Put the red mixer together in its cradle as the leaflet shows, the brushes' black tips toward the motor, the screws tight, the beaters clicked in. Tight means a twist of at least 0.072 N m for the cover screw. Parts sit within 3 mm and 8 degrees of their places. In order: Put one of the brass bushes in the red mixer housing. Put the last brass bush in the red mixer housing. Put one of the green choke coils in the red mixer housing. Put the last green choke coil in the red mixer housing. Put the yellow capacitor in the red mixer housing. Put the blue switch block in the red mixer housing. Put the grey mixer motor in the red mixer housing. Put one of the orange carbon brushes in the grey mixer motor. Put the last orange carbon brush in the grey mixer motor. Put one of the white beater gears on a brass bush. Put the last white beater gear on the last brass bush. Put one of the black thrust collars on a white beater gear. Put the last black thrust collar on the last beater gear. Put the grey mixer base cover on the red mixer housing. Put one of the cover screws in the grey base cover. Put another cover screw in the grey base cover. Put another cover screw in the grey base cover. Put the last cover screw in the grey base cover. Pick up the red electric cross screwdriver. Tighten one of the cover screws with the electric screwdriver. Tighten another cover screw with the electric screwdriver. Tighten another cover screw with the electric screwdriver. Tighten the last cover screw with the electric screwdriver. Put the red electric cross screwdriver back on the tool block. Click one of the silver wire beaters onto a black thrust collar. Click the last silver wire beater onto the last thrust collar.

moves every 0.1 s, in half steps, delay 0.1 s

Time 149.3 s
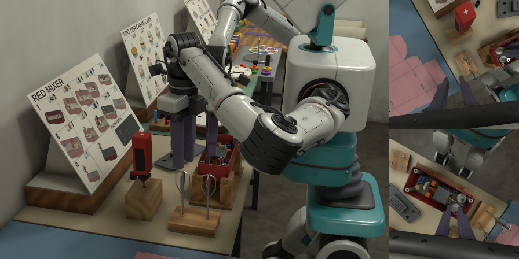C524 R513643540499600500512500401017e535552607 L495624487500600500555500583030e533581427

R501490591499500506500
R500494606499498506500
R497494613500498508505
R493496615500498510500
R489496614500498510504
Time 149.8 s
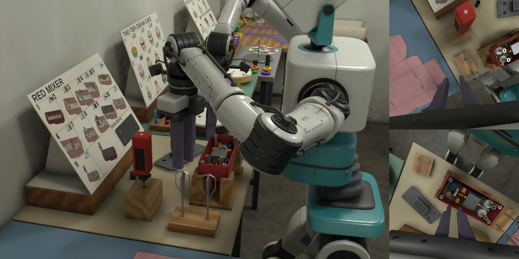C524 R512641569491600498513499401017e544547636 L495624487500600500555500583030e533581426

R483496615500498512500e556502593
R477498614500498512507e561508588
R468498610500496512500
R457498608501496514505
R444498604499498514500
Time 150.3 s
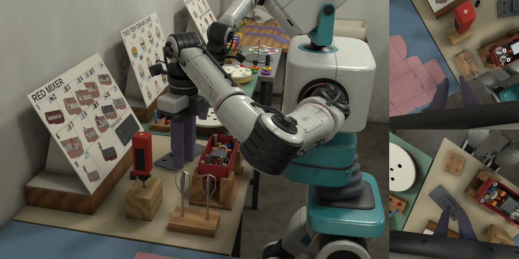C524 R506640597481598496516499401027e557550656 L495624487500600500555500583030e533581426

R435500596499498514500
R423504588499498514500e520530533
R411506578499498516505
R403508569499498516500
R399512558499496516500
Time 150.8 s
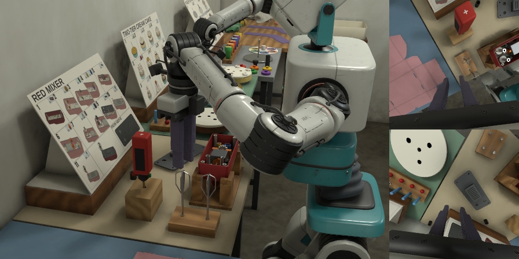C524 R483641623466594493519499402032e565561670 L495624487500600500555500583030e533581426

R391514547499496516500
R387516538499498514500e454526482
R386518532497498515500e447528476
R387522525497498515504
R386528522499498514500
